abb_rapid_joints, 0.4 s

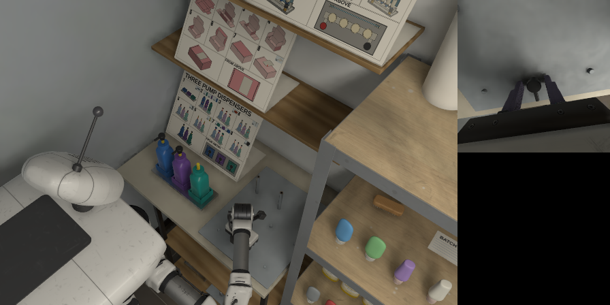R joints 94 84 -95 133 -98 90 -142, 551 -158 26, 0 0 -100, 2 -100 0, 43. Torso joints 591. Base. Camera 5 -603 1423, 46 43 -78, 67 -74 -1
MoveAbsJ [93.9,84.1,-95.1,133.1,-97.8,90.3,-141.7], vmax, fine, tool0;
g_MoveTo 42.5;
Set_torso [591.4];
Set_base [0.0,0.0,0.0];

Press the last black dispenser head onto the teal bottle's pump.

g_MoveTo 0.0;
